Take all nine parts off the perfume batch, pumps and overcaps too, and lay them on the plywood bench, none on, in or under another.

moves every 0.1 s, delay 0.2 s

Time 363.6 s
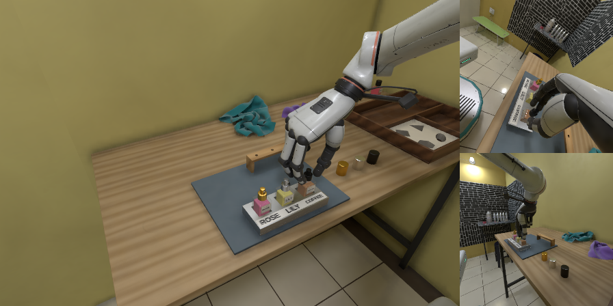C535 R542608378500600499404500471027t521543677i534591678m509591678r486557594l470555585e580498300

R500498498501517500500
R500499498501516500500
R500499499501516500500
R501499500501516501500
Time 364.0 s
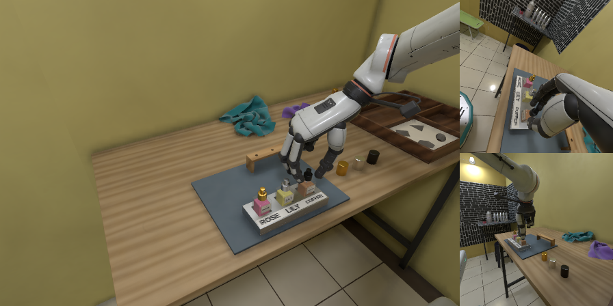C535 R542608378500600499400500497027t521543677i534591678m509591678r486557594l470555585e581497292

R501498499501516501500
R501499499501517500500
R500499499500517500500
R500499499500516500500
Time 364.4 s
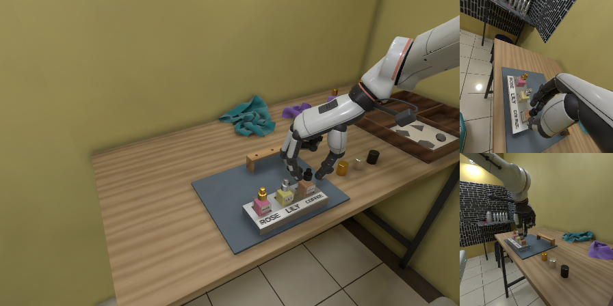C535 R542607378499600499402499522027t521543677i534591678m509591678r486557594l470555585e581496284

R501500499501516500500
R500500499501516500500
R500499500501517499500
R500499500501516499500
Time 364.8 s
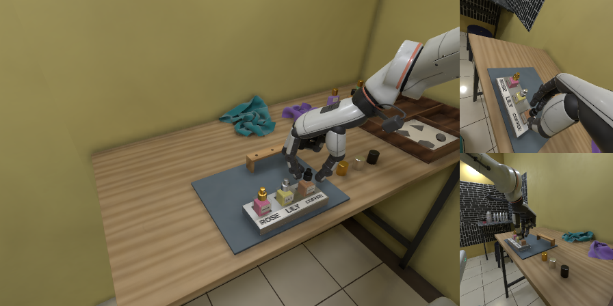C535 R542607378499600499411499546027t521543677i534591678m509591678r486557594l470555585e582495276

R500499499501516500500
R500500499501516500500
R500500499500516500500
R500500499500516499500
